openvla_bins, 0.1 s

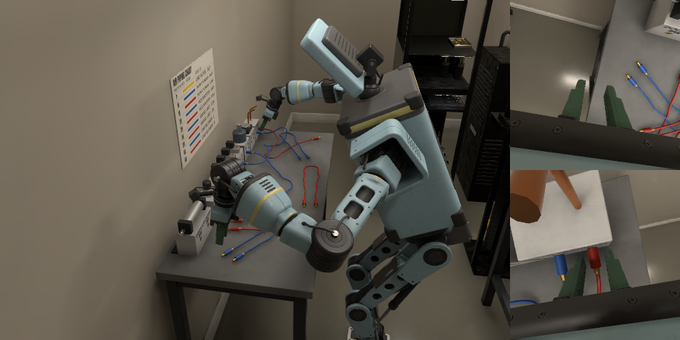R 38 -223 2209, -39 76 53, 21 -48 85, 28. L -94 186 1184, -12 85 51, 21 -48 85, 28. Base. Camera 916, -4 -88 -48

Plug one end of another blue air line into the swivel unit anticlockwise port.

128 127 127 128 126 128 66 128 128 128 128 128 128 66 128 128 128
